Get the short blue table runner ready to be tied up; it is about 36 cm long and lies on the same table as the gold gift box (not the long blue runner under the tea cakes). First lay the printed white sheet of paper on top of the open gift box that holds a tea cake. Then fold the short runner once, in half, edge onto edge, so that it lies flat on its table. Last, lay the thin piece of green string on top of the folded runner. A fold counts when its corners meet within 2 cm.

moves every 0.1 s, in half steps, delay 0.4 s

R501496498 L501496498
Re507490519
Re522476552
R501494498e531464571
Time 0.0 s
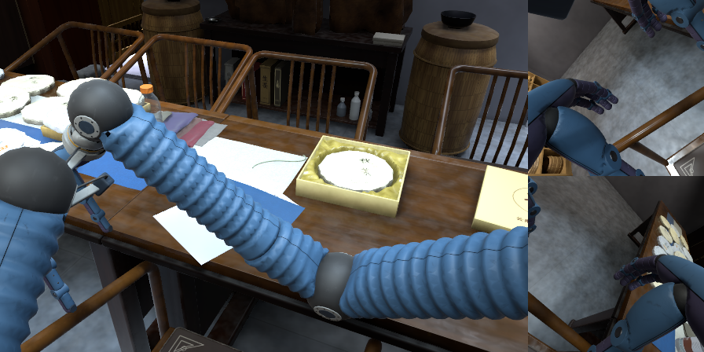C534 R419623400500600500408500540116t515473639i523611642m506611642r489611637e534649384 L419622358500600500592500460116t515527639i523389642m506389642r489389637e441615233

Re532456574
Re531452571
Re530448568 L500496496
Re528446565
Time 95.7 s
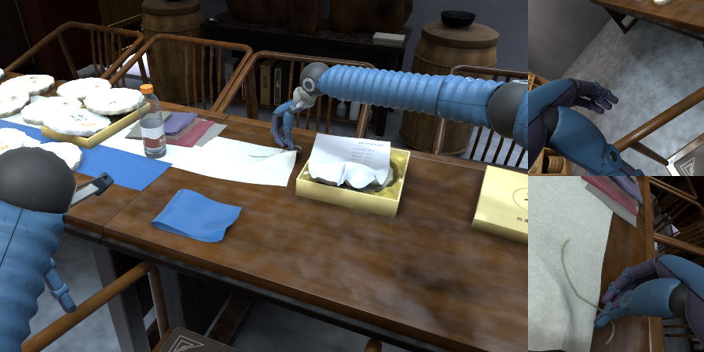C534 R521664536506600493430509571016t515526645i523557642m506557642r490558638e626592443 L419622358500600500592500460116t515527639i523389642m506389642r489389637e441616233

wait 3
R502498497i500503501
hold
hold
Rt500503500i500498501m500497501r500496500
Rt500504499i500496500m500496500r500495500
Rm500495500r500495500
R501500498499500497500t500504500i500495500m500494500r500495500
Rt500505499i500496500r500495500
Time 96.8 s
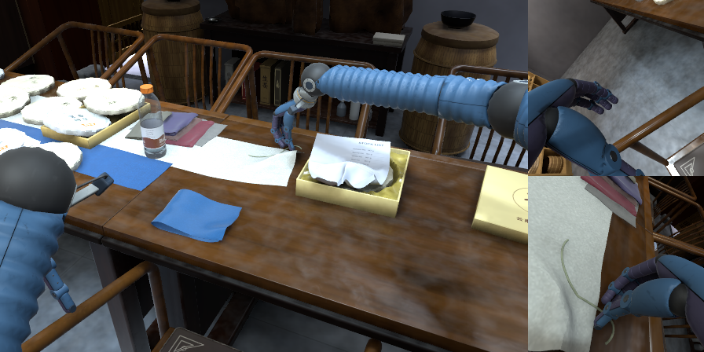C534 R521664536506600493430509571016t515526645i523557642m506557642r490558638e627592443 L419622358500600500592500460116t515527639i523389642m506389642r489389637e441616233

Rt500505500i500496501m500495500r500495500
R502498497498500499500t500505499i500496500m500495499r500495500
Rt500505499i500496500m500495499r500495500
Ri500495500m500495500r500495500
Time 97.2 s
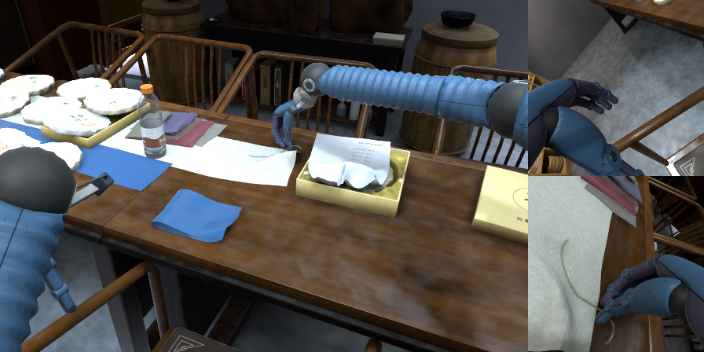C534 R521664536506600493430510571006t515531644i523552642m506552642r490552638e626592443 L419622358500600500592500460116t515527639i523389642m506389642r489389637e441616233

R502496497499500497500t500505499m500495500r500496500
Rt500505499i500495500
R500498496t500504500i499498499m500499499
Rt500508499i498495498m500498498
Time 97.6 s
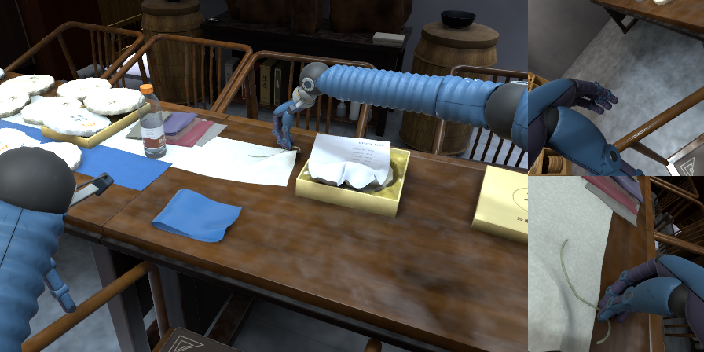C534 R521664536507599492430511571000t515536643i523547642m506546642r490546638e625593443 L419622358500600500592500460116t515527639i523389642m506389642r489389637e441616233

Rt501509499m500497498
hold
hold
R503494499
R503490502
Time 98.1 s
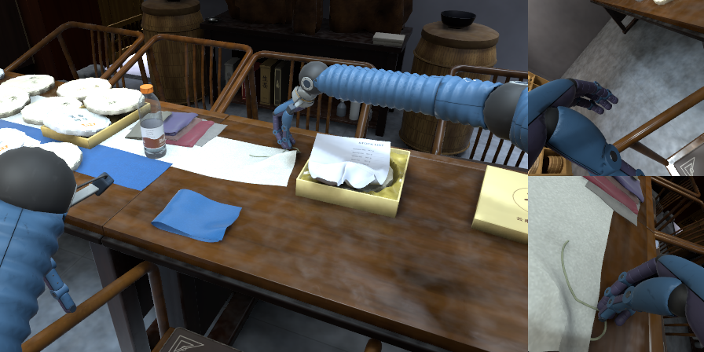C534 R521664536508599492431512571000t515538643i523545642m506544642r490542638e625593443 L419622358500600500592500460116t515527639i523389642m506389642r489389637e441616233

R503486502
R503482502
R503478502t500508499
R503478502
R504480500
R503482499t500502500i500499499m499501499r500504500
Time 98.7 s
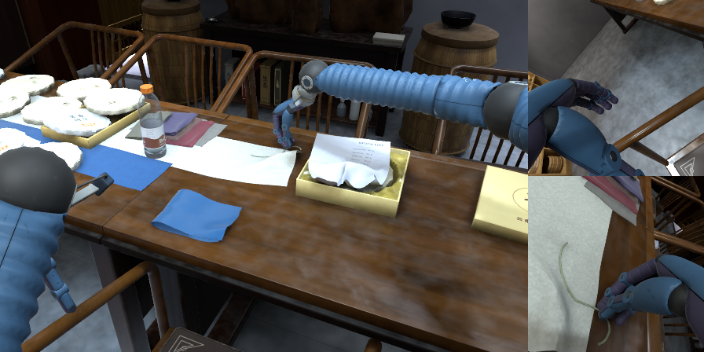C534 R521663536508599491431512571000t515538643i523546643m507544643r490542638e625593443 L419622358500600500592500460116t515527639i523389642m506389642r489389637e441616233

hold
R501492498t500503500i499498499m500500499
R501494498i499497498
Rt500504499
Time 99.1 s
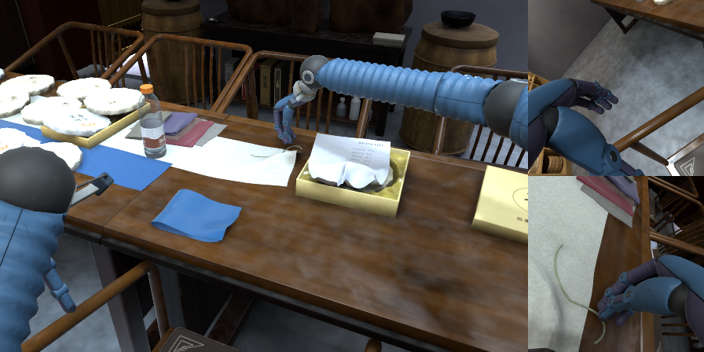C534 R521660537508599492431512571000t515538643i523546643m507544643r490542638e625592443 L419622358500600500592500460116t515527639i523389642m506389642r489389637e441615233

hold
Rt500504500
Rt500502500i499497499
hold
Rt500504500i499496499
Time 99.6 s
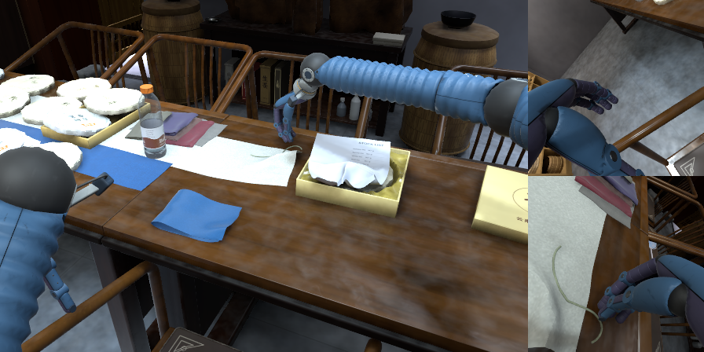C534 R521659538508599491431512571000t515538643i524547643m506546642r490546638e625591443 L419622358500600500592500460116t515527639i523389642m506389642r489389637e441616233

hold
Rt500503500i499497499m499499500
Rt500503499
hold
Rm500499499
Rt500501500i500498499
hold
hold
hold
Rt500503500
hold
Ri499497499
Rt500503499
hold
hold
Rt500500499i499498499
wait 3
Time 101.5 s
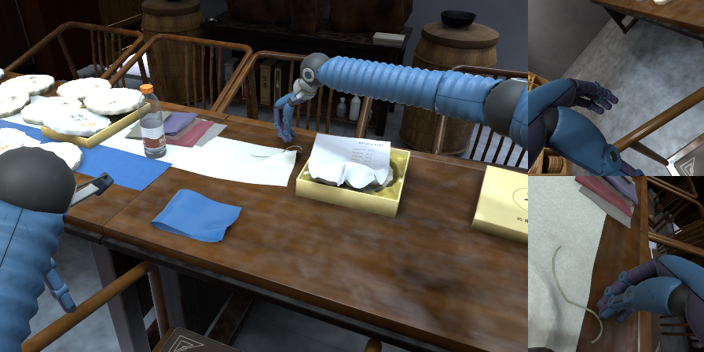C534 R521659538508599492431512571000t515539643i524547643m506546642r490546638e625591443 L419622358500600500592500460116t515527639i523389642m506389642r489389637e441616233

Ri500498499m500499500
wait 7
Rt499499500
hold
hold
Rt500501499i499497499
Rm500499499
hold
Rt499499500i499498499
hold
Rt499500500
Rt500502500i499497499
hold
hold
Rt500503499m500498499
hold
hold
Rt500500499i499498499m500499500
hold
hold
hold
Rt499499500
hold
hold
Rt500502499
hold
hold
Rt500500499
Ri500498499
hold
hold
Rt499499499
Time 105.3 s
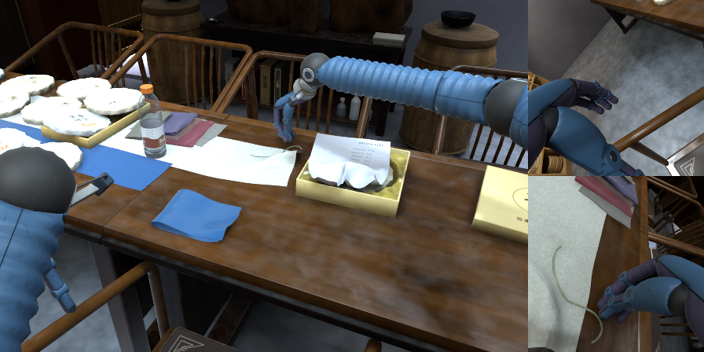C534 R522659538508599492431512571000t515539643i524548643m505546643r490546638e625591443 L419622358500600500592500460116t515527639i523389642m506389642r489389637e441616233

hold
R500500496500502500500t499497500i499499500m500501500r500502500
R500506493502504501500t499491501i500504500m500506500r500506500
R501510491502506504500t499487501i500509500m500509500r500509500
R503510492504504505500t500488501i500510500m500509500r500510500
R501512494503502502500t500493500i499506499
R500512496
R499506497
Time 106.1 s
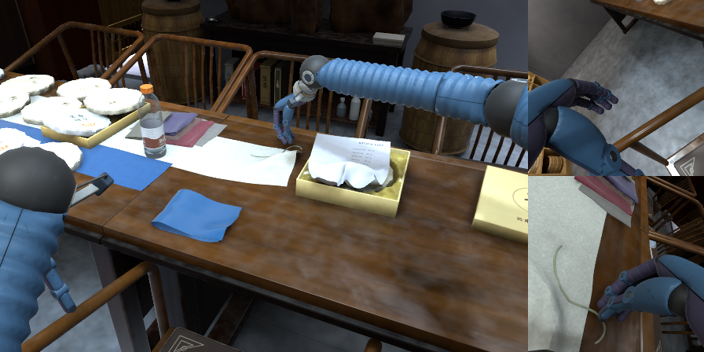C534 R521660537507599492432511572000t514535643i524549643m506550643r490550638e625592443 L419622358500600500592500460116t515527639i523389642m506389642r489389637e441616233

R501500498t500499500m500500499
hold
hold
Rt500501500r500499500
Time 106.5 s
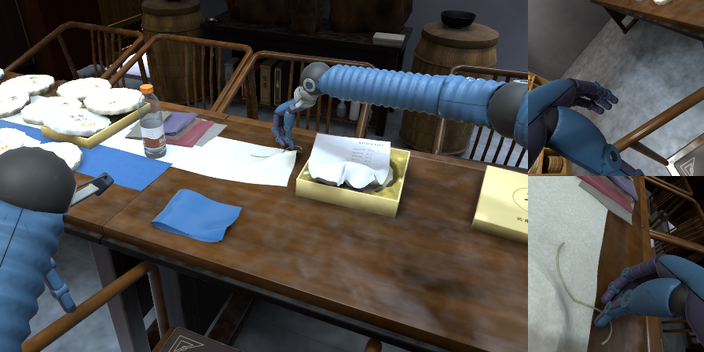C534 R521664537506600493433509574015t514527644i523557642m505557643r490558638e627592443 L419622358500600500592500460116t515527639i523389642m506389642r489389637e441616233

Rt500505499i500497500m501496500r500495500
Ri500496500
R501496498498500499500t500505499i500496500m500495500r500494500
Rt500505499i500496500m500495500r500494500
Rt500505499i500496500m500495500r500494500
Rt500505499i500496500m500495500r500494500
R502496497499500497500t500505499i500496500m500495500r500494500
